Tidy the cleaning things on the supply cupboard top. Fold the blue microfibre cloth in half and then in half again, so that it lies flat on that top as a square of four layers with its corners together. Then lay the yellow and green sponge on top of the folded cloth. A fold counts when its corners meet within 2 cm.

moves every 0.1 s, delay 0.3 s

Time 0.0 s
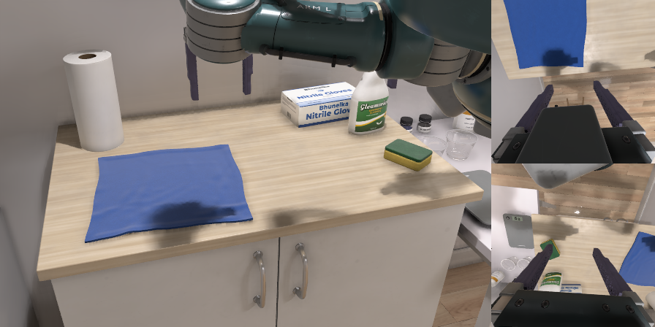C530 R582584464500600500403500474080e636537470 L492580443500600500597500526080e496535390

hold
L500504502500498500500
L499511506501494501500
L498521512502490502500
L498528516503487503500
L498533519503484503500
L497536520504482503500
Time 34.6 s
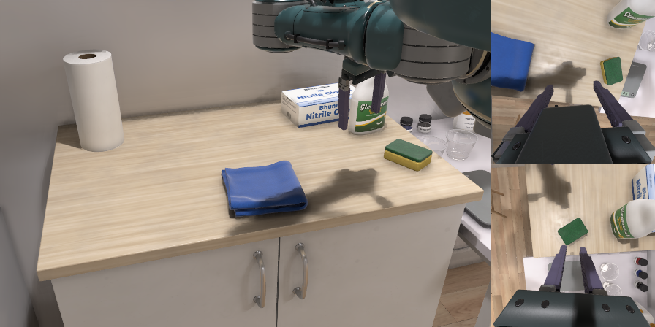C530 R614605501468595496489500599026e673553467 L565608479507598520583483553080e516546431

R526496499 L551497525501492501500e559497518
R524498499 L546498523501493501500
R520499498500500501500 L538500519501494500500
R515501499 L529501515501495500500
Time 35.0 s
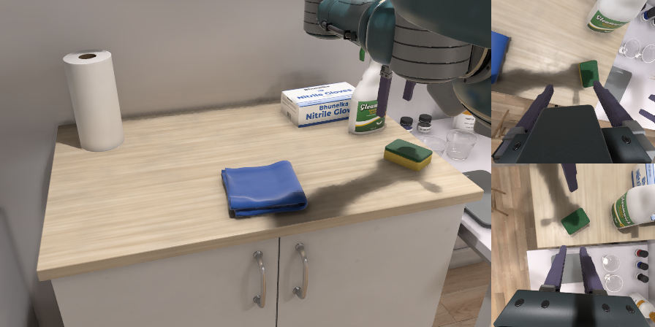C530 R624602501468595496490501599026e681551463 L586606489503598520577485562080e536544443

R509501499 L517501509
hold
hold
hold
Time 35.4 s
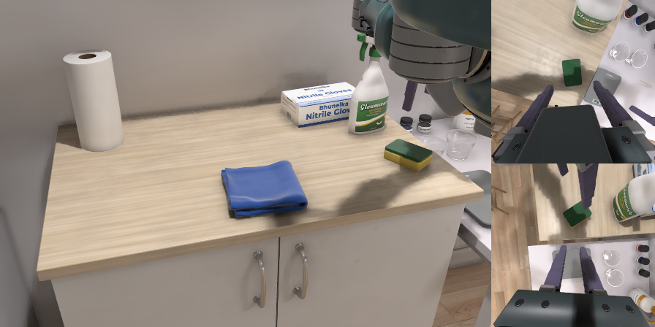C530 R631601500467594496490500599026e686550460 L599606496501598521572485567080e556544446

hold
hold
R500502500 L500502500
R500508500e499508501 L500508500e499507500
R500516500e499517501 L500517500e500516500
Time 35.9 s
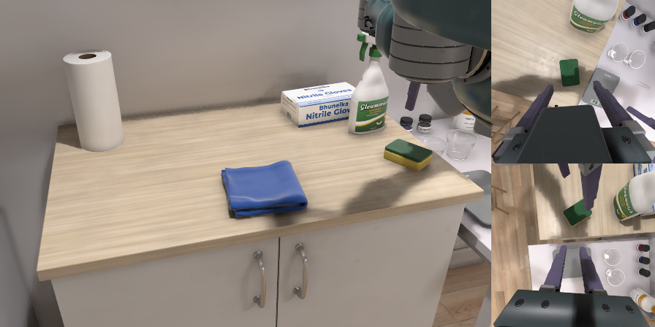C530 R631601500467594496490500599026e687550460 L600606496501598521572485567080e559544446

R500525500e499524501 L500525500e500524500
R500529500e499526500 L500530500e500528500
R500528500e499524500 L500527500e500526500
R500522500e500521500 L500522500e500521500
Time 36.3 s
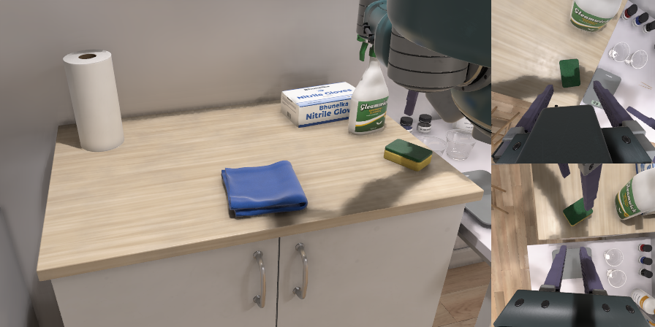C530 R631605500467594496490501599026e687553460 L600610496501598521572485567080e559547446

R500520501e500520501 L500520501e500520500
R500522500e500523501 L500522501e499523500
R500523500e499525501 L500523500e499525500
R500518500e499523501 L500519499e499522500
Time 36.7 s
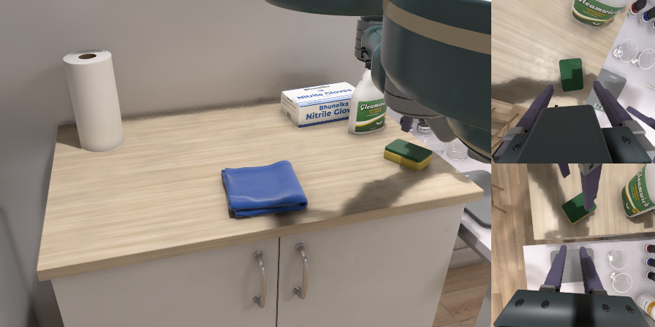C530 R631615500467594496490501599026e686562460 L600619497501598521572485567080e559556446

R500511500e499513502 L500511500
Re500507500
hold
hold
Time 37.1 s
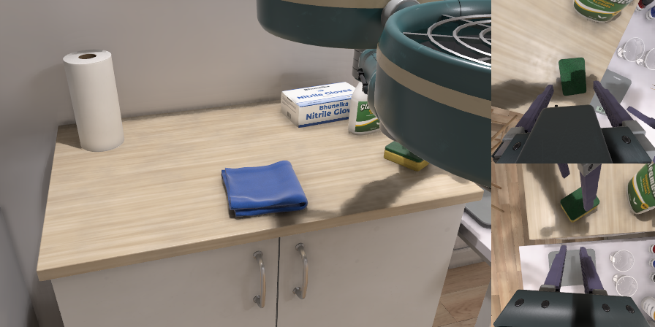C530 R631623500467594496490500599026e686571460 L600627496501598521572485567080e559565446

hold
hold
L500511502
L500522504
R500500500 L500531506
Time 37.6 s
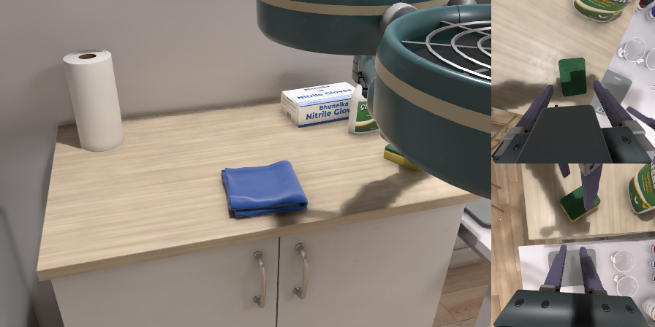C530 R631623500467594496490500599026e687573460 L600628497501598521572485567080e559566446

L501532506
L501528506501501500500
L501521505
L500512503
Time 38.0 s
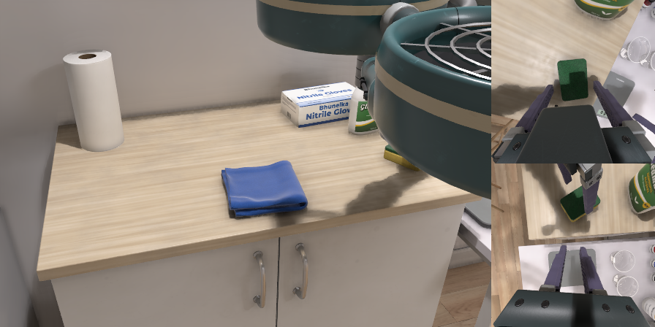C530 R631624500467594496490500599026e686573460 L600634498501598521572485567080e561570446

hold
hold
L500500500500500500460
hold
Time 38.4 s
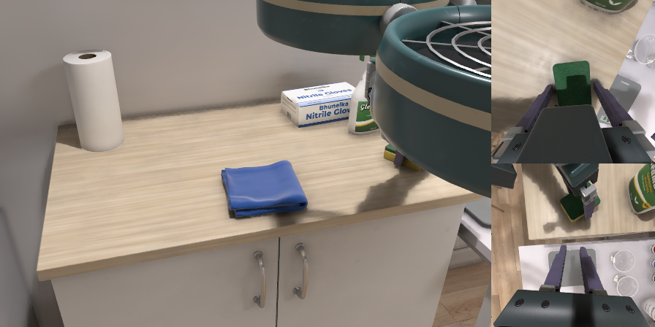C530 R631623500467594496490500599026e686573460 L600643500501598522573485567080e565575444

hold
hold
hold
hold
hold
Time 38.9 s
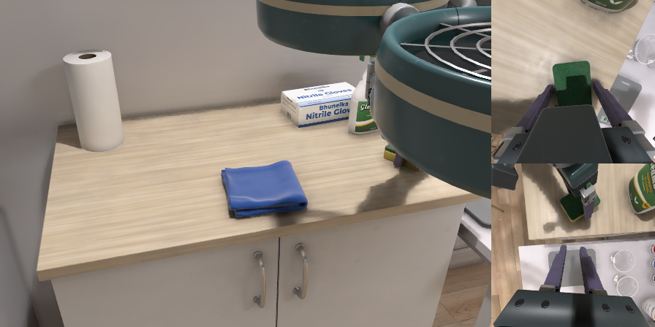C530 R631623500467594496490500599026e686573460 L600643500501598522573484567074e565575444

hold
hold
hold
hold
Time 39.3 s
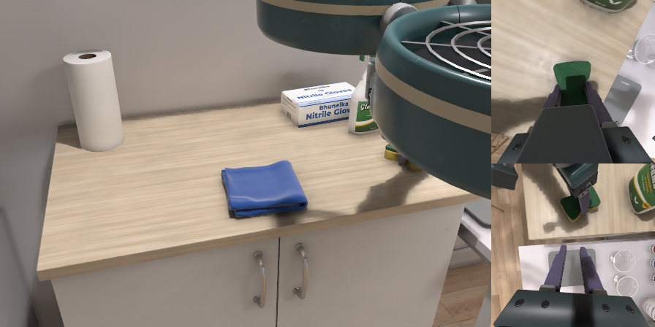C530 R631623500467594496490500599026e686573460 L600643500501598522573484567042e565575444

hold
L496490499
L492478497
L481469493500501500500
L471468489500504500500e454480504
L459472485500507500500
L453476482499510500500
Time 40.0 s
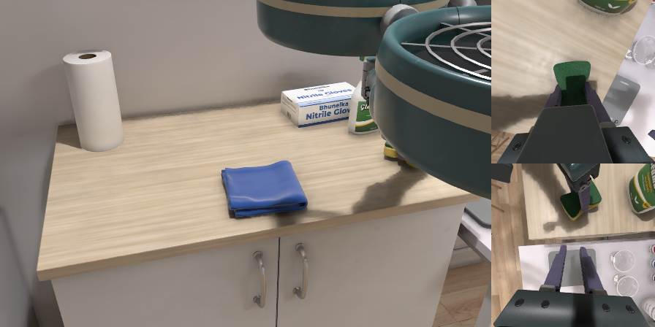C530 R631623500467594496490500599026e686573460 L599639499501598522573484567041e562573445

L449482480499511500500
L448486479499512500500
L446490479499512500500
L446492479499512500500e451493472
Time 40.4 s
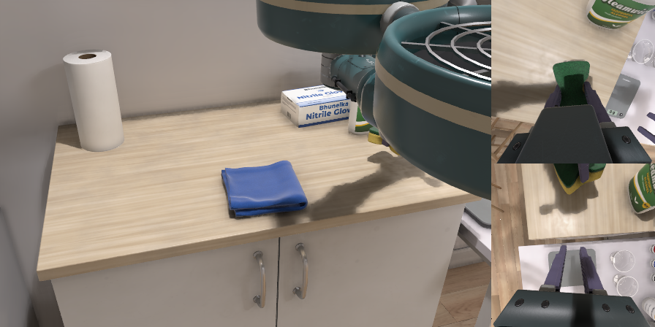C530 R631623500467594496490500599026e687573460 L586628494503597522578484561041e542567445

L446495479499512501500
L446497479499512501500
L445500479499512500500
L446502479499512500500
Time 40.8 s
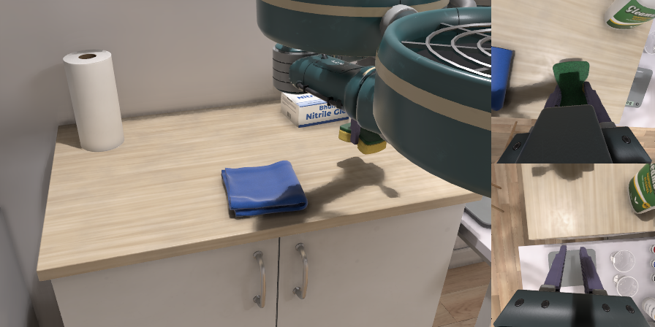C530 R631623500467594496490500599026e687573460 L566624487506597522586484548041e522564436

L446504479499512500500
L446506479500512500500
L446509480500512500500e481501463
L448512480500512501500e485499466
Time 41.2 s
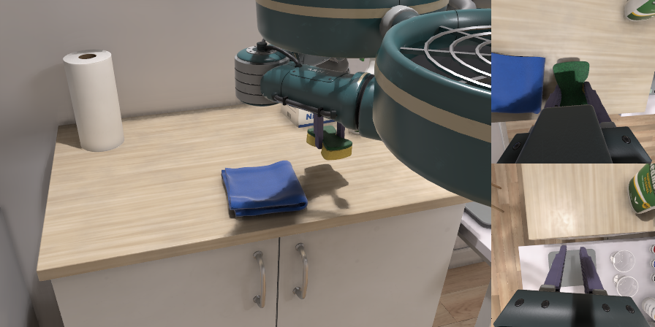C530 R631623500467594496490500599026e686573460 L546623479509597520592484535041e507564422

L452515482500510501500
L458517484500507501500
L467519487499504500500
L476519490
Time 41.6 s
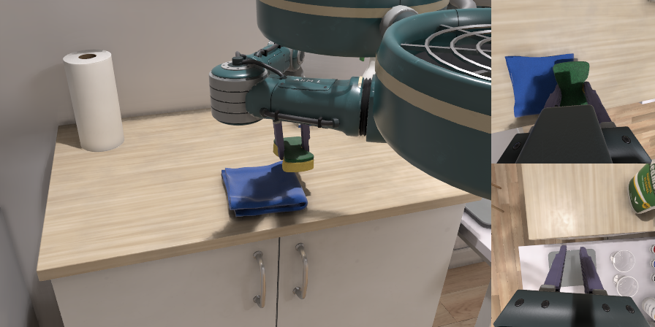C530 R631623500467594496490500599026e687573460 L526626471513597519597484520041e500565408

L485518494
L492515497500500501500
L497509499
hold
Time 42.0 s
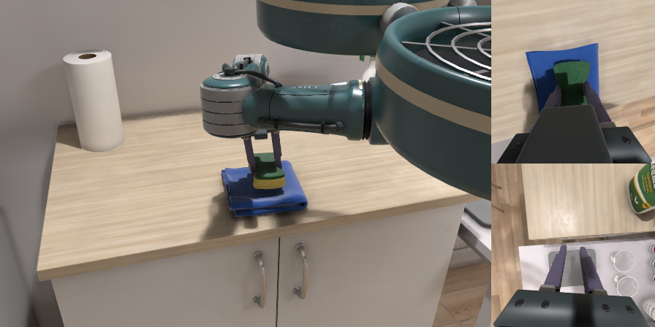C530 R631623500467594496490500599026e686573460 L513633466514598517598484513041e498567401

hold
hold
L500500500500500500534
hold
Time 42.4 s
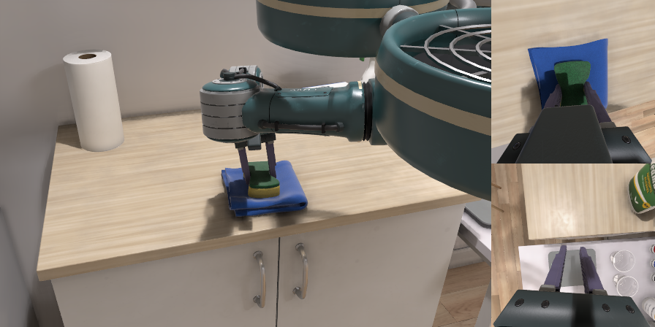C530 R631623500467594496490500599026e686573460 L511637465513598517598484513041e498568400

hold
hold
hold
hold
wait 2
